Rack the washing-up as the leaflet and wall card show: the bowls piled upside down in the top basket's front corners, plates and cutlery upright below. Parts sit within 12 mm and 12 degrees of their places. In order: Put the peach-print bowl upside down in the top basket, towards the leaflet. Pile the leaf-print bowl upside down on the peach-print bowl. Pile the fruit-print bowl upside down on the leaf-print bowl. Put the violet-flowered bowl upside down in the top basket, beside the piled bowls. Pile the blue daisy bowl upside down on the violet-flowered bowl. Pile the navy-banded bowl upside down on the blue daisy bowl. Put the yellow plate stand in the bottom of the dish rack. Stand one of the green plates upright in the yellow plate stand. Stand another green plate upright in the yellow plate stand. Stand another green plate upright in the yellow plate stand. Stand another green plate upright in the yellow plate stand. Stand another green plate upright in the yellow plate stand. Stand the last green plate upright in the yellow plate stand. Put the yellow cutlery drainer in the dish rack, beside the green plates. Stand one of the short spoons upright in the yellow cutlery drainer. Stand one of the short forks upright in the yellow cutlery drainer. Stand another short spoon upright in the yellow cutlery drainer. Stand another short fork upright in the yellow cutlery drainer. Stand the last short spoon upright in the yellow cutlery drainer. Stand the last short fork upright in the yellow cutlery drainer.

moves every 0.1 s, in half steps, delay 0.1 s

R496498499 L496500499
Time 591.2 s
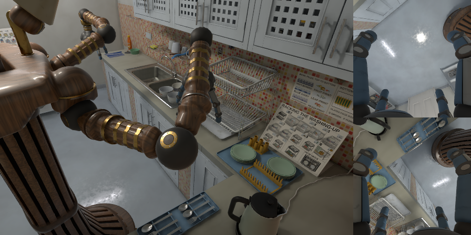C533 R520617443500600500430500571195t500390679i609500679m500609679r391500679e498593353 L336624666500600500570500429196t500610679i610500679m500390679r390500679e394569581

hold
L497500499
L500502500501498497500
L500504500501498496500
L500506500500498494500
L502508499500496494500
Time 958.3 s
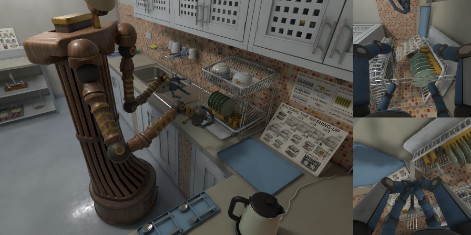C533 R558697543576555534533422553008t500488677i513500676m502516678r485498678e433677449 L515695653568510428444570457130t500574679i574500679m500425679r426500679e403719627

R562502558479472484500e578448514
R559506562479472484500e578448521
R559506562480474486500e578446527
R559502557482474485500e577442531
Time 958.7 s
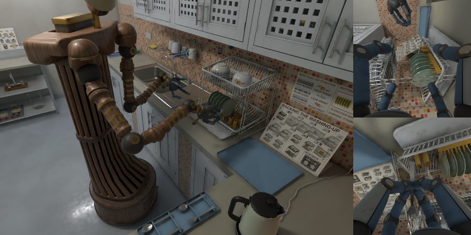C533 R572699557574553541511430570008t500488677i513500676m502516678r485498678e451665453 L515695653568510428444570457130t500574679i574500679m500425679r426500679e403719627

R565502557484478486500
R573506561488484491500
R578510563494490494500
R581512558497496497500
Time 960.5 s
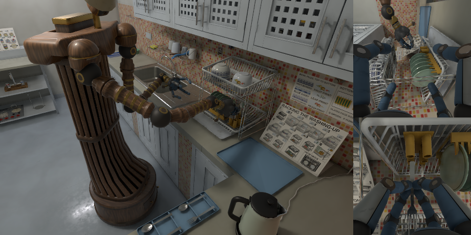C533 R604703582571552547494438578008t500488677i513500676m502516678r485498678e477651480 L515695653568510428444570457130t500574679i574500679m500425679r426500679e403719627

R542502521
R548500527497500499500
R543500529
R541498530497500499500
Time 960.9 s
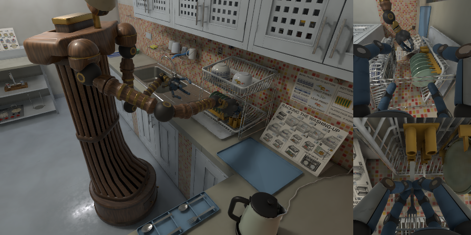C533 R613704587571553547494439579008t500488677i513500676m502516678r485498678e483644492 L515695653568510428444570457130t500574679i574500679m500425679r426500679e403719627

R542498527
R538498522
R530504517
R521508510
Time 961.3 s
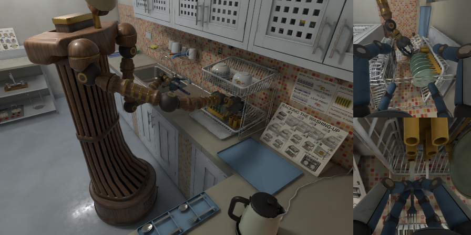C533 R622705593571553547493439579008t500488677i513500676m502516678r485498678e487640507 L515695653568510428444570457130t500574679i574500679m500425679r426500679e403719627

R510512503
R497518497
R490520495
R487514492
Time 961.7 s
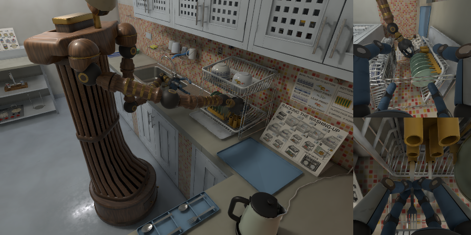C533 R625709593571553546493440579008t500488677i513500676m502516678r485498678e487642511 L515695653568510428444570457130t500574679i574500679m500425679r426500679e403719627

R483508489
R481508490e496502484
R482512492
R496496499
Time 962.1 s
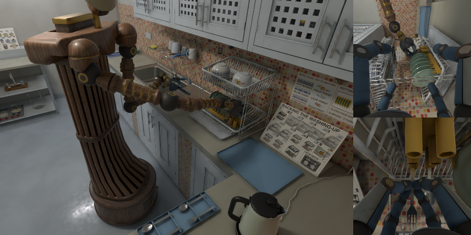C533 R623712592571553546493440579008t500488677i513500676m502516678r485498678e487643507 L515695653568510428444570457130t500574679i574500679m500425679r426500679e403719627

hold
R496492501
hold
hold
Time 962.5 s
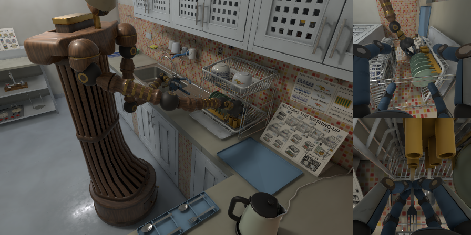C533 R623712592571553546493440579008t500488677i513500676m502516678r485498678e487643508 L515695653568510428444570457130t500574679i574500679m500425679r426500679e403719627

hold
hold
hold
R489500498
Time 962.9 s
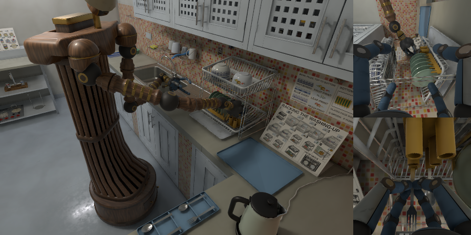C533 R623712592571553546493440579008t500488677i513500676m502516678r485498678e487643508 L515695653568510428444570457130t500574679i574500679m500425679r426500679e403719627

R484506497
R489516498
R495522498
R496514499t500497501i502500501m498500499r500502499
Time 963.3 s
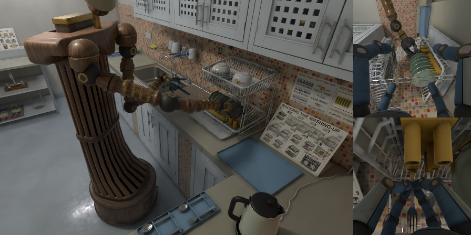C533 R622715591571553546493440579008t500488677i513500676m502516678r485498678e486645508 L515695653568510428444570457130t500574679i574500679m500425679r426500679e403719627

Rt500491501i508500502m498506500r494502500
Rt500487502i512500502m498509501r490502501
Ri511500502m498509501r490502501
hold
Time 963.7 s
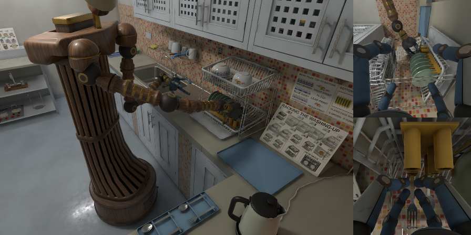C533 R622716592571553546493440579027t500476679i522500678m500523678r477500679e486645508 L515695653568510428444570457130t500574679i574500679m500425679r426500679e403719627

R495496498t500498500r497500500
hold
hold
hold
R491496499
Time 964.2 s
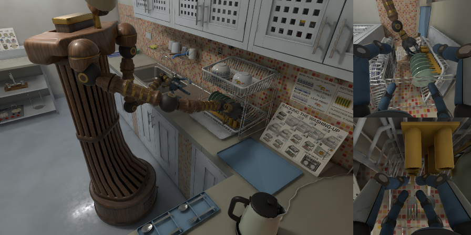C533 R622716592571553546493440579032t500474679i525500679m500526679r474500679e486645508 L515695653568510428444570457130t500574679i574500679m500425679r426500679e403719627

R482496492
R473498484
R469498484
R470496488500500500500t500503500i497500500m500498500r502500500
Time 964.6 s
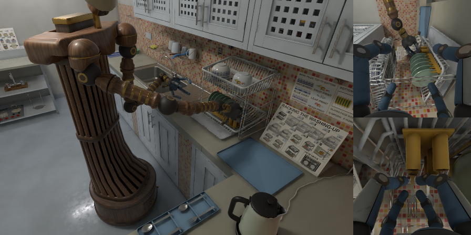C533 R618716589571553546493440579032t500474679i525500679m500526679r474500679e484648501 L515695653568510428444570457130t500574679i574500679m500425679r426500679e403719627

R480494492t500508500i491500500m500492500r508500500
R491492499t500511500i489500500m500489500r511500500
R499490503t500505500i494500500m500490500r511500500
R499490503t500505500i494500499m500494500r505500500
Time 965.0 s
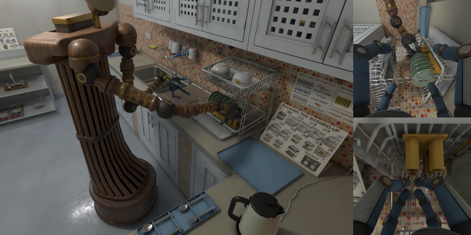C533 R616715588571553546494440580014t500484679i517500679m500517679r483500679e483649498 L515695653568510428444570457130t500574679i574500679m500425679r426500679e403719627

Rt500502499i496500498m500498498r502500498
Rt500505498i492500497m500495497r505500497
Rt500501499i498500499m500498499r502500499
Rt500503498i496500497m500494498r506500498
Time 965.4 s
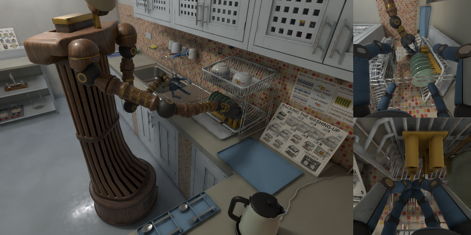C533 R616714588571553546494440580007t500487678i512500678m500513678r487500677e483648498 L515695653568510428444570457130t500574679i574500679m500425679r426500679e403719627

Rt500502499i497500498
hold
R496496499
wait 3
R498496501t500505498i493500496m500492496r507500496
R503496503t500509495i487500492m500487492r513500492
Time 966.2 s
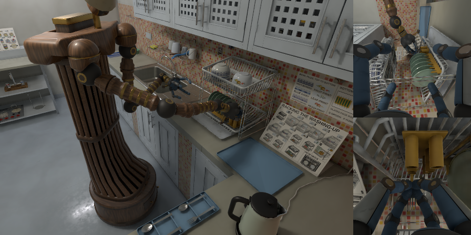C533 R616714589571553546493440580004t500487678i512500677m500511677r488500677e483648499 L515695653568510428444570457130t500574679i574500679m500425679r426500679e403719627

R509496507t500509495i486500492m500486492r514500492
R514496510t500498501i503500502m500503502r497500502
R515496512
R512498509
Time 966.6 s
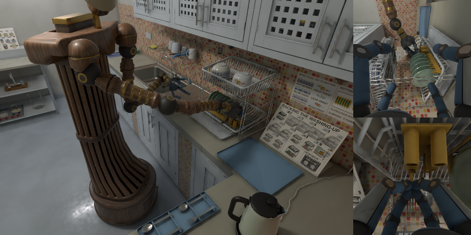C533 R620714591571553546493440580007t500486678i513500678m500513678r487500678e485646505 L515695653568510428444570457130t500574679i574500679m500425679r426500679e403719627

R509498507t500500501
R510496505
R506494504e508490529
R503494503e506490523
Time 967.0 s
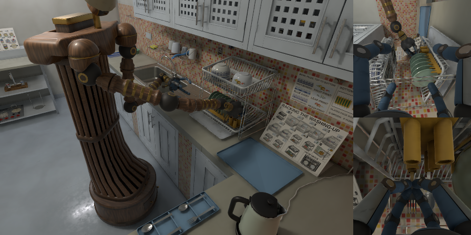C533 R623714593571553546493440580008t500486679i514500679m500513679r486500679e487643510 L515695653568510428444570457130t500574679i574500679m500425679r426500679e403719627

R501496504
hold
R496498499
hold
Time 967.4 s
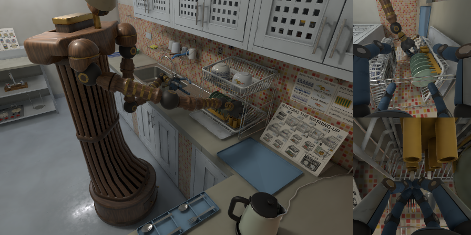C533 R624714593571553546493440580007t500486679i514500679m500513679r486500679e487643512 L515695653568510428444570457130t500574679i574500679m500425679r426500679e403719627

hold
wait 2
R492496496
hold
hold
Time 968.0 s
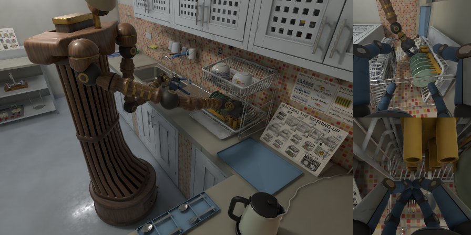C533 R624714593571553546493440580007t500486679i514500679m500513679r486500679e487643512 L515695653568510428444570457130t500574679i574500679m500425679r426500679e403719627

hold
R494496500
R496496501
R496496501
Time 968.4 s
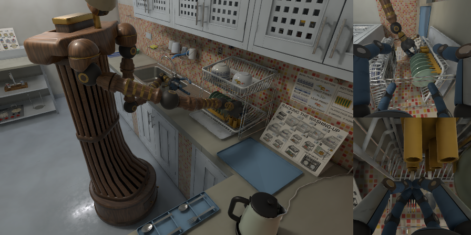C533 R624714593571553546493440580007t500486679i514500679m500513679r486500679e487643513 L515695653568510428444570457130t500574679i574500679m500425679r426500679e403719627

R496496501
hold
R494496502
R497496503
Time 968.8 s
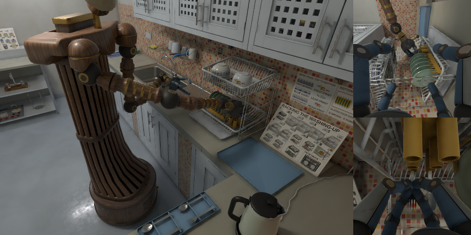C533 R625714594571553546493440580007t500486679i514500679m500513679r486500679e487643514 L515695653568510428444570457130t500574679i574500679m500425679r426500679e403719627

R499496503
hold
R492496496
R479496490
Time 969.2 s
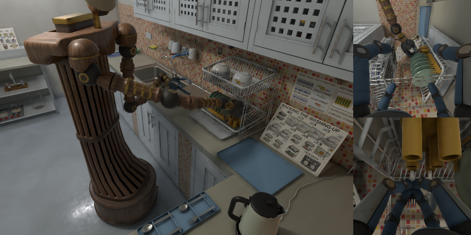C533 R625714594571553546493440580007t500486679i514500679m500513679r486500679e487643515 L515695653568510428444570457130t500574679i574500679m500425679r426500679e403719627

R463496481t500497499i502500500m500503500r497500500
R448492474t500492499i508500500m500508500r492500500
R440488469t500492500m500508500r492500500
R439484467
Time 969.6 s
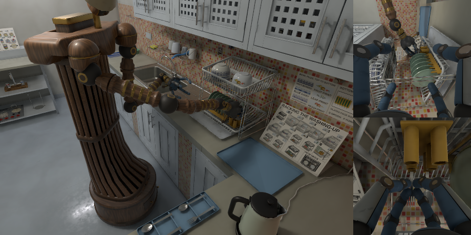C533 R616712589572553545494440580019t500480678i519500678m500519678r481500678e484646498 L515695653568510428444570457130t500574679i574500679m500425679r426500679e403719627

R433486461500498500500
R426486455
R425484451m500501500e458518413
R425482451e460510419
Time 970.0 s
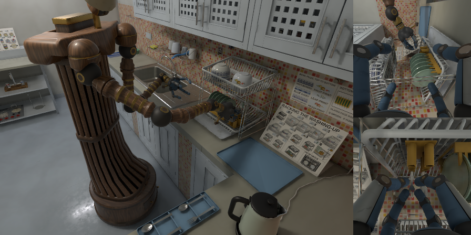C533 R601709579572553545493440580024t500478679i522500679m500522679r478500679e475652478 L515695653568510428444570457130t500574679i574500679m500425679r426500679e403719627

R428480454
R436478459
R462486478
hold
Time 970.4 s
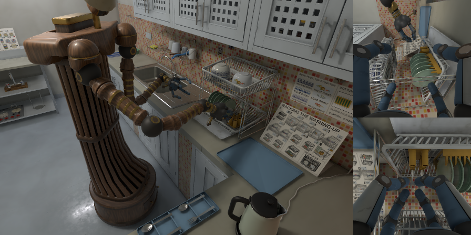C533 R589704571572553545493440580024t500478679i522500679m500522679r478500679e466655464 L514695653568510428444570457130t500574679i574500679m500425679r426500679e403719628

hold
R498500501
hold
hold
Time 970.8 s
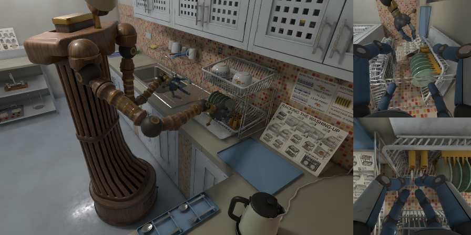C533 R589705571571553546493440580025t500478679i522500679m500522679r478500679e467654464 L515695653568510428444570457130t500574679i574500679m500425679r426500679e403719628

R497498499
R500498500
hold
hold
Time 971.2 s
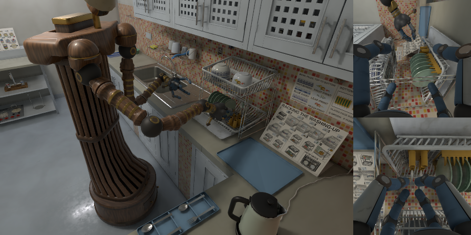C533 R589705571571553546493440580025t500478679i522500679m500522679r478500679e467654464 L515695653568510428444570457130t500574679i574500679m500425679r426500679e403719627

hold
R475502460510512505500
R453506423519524510500
R446508409523528511500e415570454
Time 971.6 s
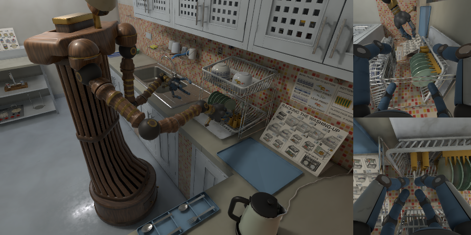C533 R584706563573553543503435576025t500478679i522500679m500522679r478500679e459661459 L515695653568510427444570457130t500574679i574500679m500425679r426500679e403719628

R446510411523530511500e416564462
R450512414521530511500
R450512416521528511500
R450512416522528513500
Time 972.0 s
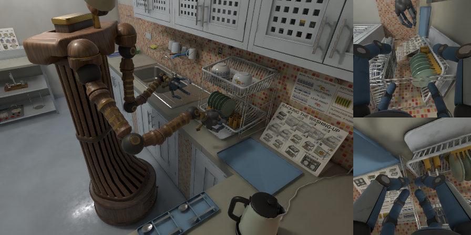C533 R573708543577553535524424561025t500478679i522500679m500522679r478500679e439675451 L515695653568510428444570457130t500574679i574500679m500425679r426500679e403719628

R448512417524530513500
R446510415523530511500e413546489
R443510412521528511500e415538488
R445510414522528513500e420536495
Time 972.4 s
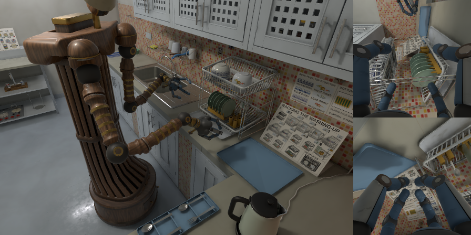C533 R562711524580554527542418539025t500478679i522500679m500522679r478500679e419685448 L515695653568510428444570457130t500574679i574500679m500425679r426500679e403719628

R449510418522528513500e427532503
R451508418520528514500e431526504
R451506413520530514500e433522503
R450504414522530513500e437520504
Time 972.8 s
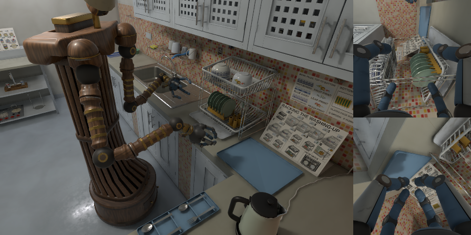C533 R551712504579558519556418515025t500478679i522500679m500522679r478500679e402692449 L515695653568510428444570457130t500574679i574500679m500425679r426500679e403719628

R448502417522528513500
R448502417520528514500
R446502415521528516500
R447498417523528515500e454504502
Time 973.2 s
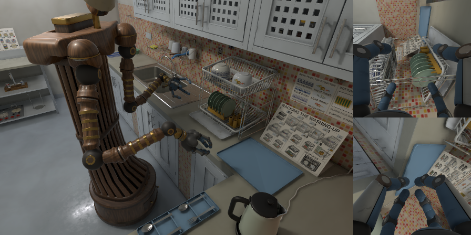C533 R539713485577563512564424488025t500478679i522500679m500522679r478500679e388696451 L515695653568510428444570457130t500574679i574500679m500425679r426500679e403719628

R447494417521530516500e459500498
R447492419521528516500e465498498
R447494419521528516500e469498496
R447498417521528516500e471498496
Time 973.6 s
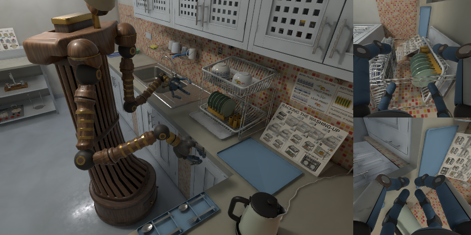C533 R528712467571570507566436462025t500478679i522500679m500522679r478500679e379696451 L515695652568510428444570457130t500574679i574500679m500425679r426500679e403719628

R445498418521528516500e473496495
R446496422521528516500e478492493
R447494424521528516500e481490490
R447494424521528516500e483490487
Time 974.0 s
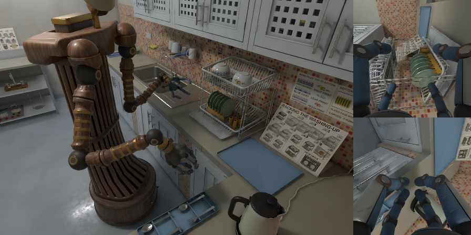C533 R516712449565576505562451439025t500478679i522500679m500522679r478500679e373695450 L515695652568510428444570457130t500574679i574500679m500425679r426500679e403719628

R447494425521528516500e484488486
R450498433521530516500e490488489
R454504442521530516500e492490490
R457508447518528515500e494492489
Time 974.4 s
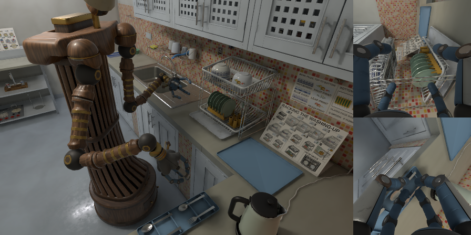C533 R505712434556582504551470419025t500478679i522500679m500522679r478500679e370693448 L515695652568510428444570457130t500574679i574500679m500425679r426500679e403719628

R460508449518528515500
R460508449520528514500
R463508450520528514500
R467510450518530515500
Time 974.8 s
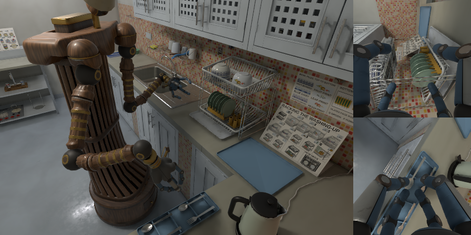C533 R496715422549587506534488407025t500478679i522500679m500522679r478500679e369692446 L515695652568510428444570457130t500574679i574500679m500425679r426500679e403719628

R471510451518530515500e507482478
R471510451518528515500
R470510453518530515500
R469514456518530515500
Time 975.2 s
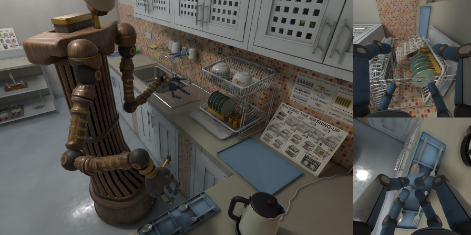C533 R489718410540591509512505401025t500478679i522500679m500522679r478500679e371688443 L515695652568510428444570457130t500574679i574500679m500425679r426500679e403719628

R471514455516528515500
R469514456516528515500e508482482
R468516458517528513500e505482483
R470522464514524510500
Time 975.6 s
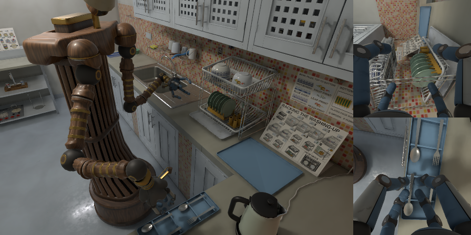C533 R482722400533593515489519403025t500478679i522500679m500522679r478500679e372685439 L515695652568510428444570457130t500574679i574500679m500425679r426500679e403719628

R475530473510520509500
R486540484506512506500
R493546492503506503500
R497530499
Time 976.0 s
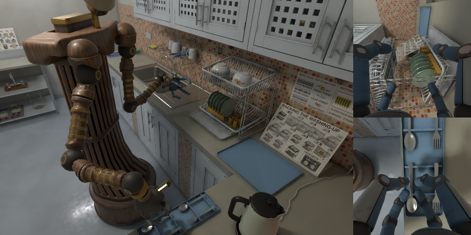C533 R479731396530594518478525406025t500478679i522500679m500522679r478500679e373686440 L515695652568510428444570457130t500574679i574500679m500425679r426500679e403719628

hold
hold
hold
hold
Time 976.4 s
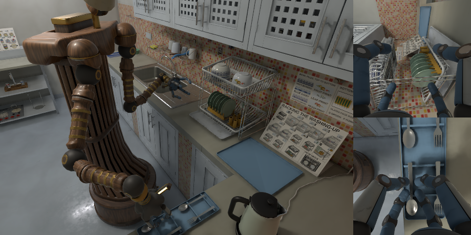C533 R479732396530594517477524406025t500478679i522500679m500522679r478500679e373687441 L515695652568510428444570457130t500574679i574500679m500425679r426500679e403719628

hold
hold
R502498506
hold
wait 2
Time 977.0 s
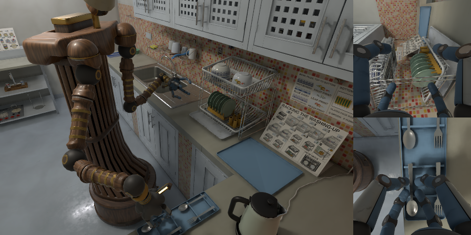C533 R479732396530594517477524406025t500478679i522500679m500522679r478500679e373687441 L515695652568510428444570457130t500574679i574500679m500425679r426500679e403719628

R499512503500498500500
R499528504500496500500e501502502
R499530504
R498522501
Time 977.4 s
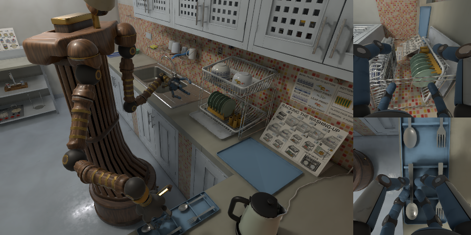C533 R479738396529594518479524405025t500478679i522500679m500522679r478500679e373688442 L515695652568510428444570457130t500574679i574500679m500425679r426500679e403719628

R499514498500504500500
R501508497500506500500
R504508494498506501500
R504508494498506501500
